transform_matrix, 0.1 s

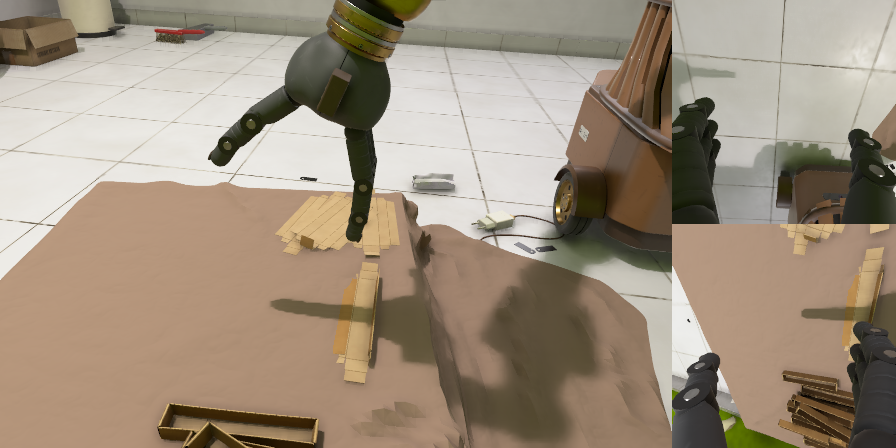R 483 -671 163, 1 -38 -93, -1 93 -38, 126, tips 0 -75 145, 23 74 147, 0 74 147, -23 74 147. L 458 237 212, 0 0 -100, 0 -100 0, 126, tips 0 76 145, 23 -74 147, 0 -74 147, -23 -74 147. Camera 886 -579 375, -84 -10 -53, -14 99 4
right matrix: -1.000 -0.005 0.009 0.483 -0.008 0.927 -0.376 -0.671 -0.007 -0.376 -0.927 0.163; gripper: 0.126; thumb: 0.000 -0.075 0.145; index: 0.023 0.074 0.147; middle: 0.000 0.074 0.147; ring: -0.023 0.074 0.147
left matrix: 1.000 -0.001 -0.001 0.458 -0.001 -1.000 0.000 0.237 -0.001 0.000 -1.000 0.212; gripper: 0.126; thumb: 0.000 0.076 0.145; index: 0.023 -0.074 0.147; middle: 0.000 -0.074 0.147; ring: -0.023 -0.074 0.147

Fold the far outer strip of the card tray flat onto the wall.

right matrix: -1.000 -0.003 0.006 0.483 -0.005 0.927 -0.374 -0.672 -0.004 -0.374 -0.927 0.165
left matrix: 1.000 -0.002 -0.001 0.458 -0.002 -1.000 0.000 0.237 -0.001 0.000 -1.000 0.212
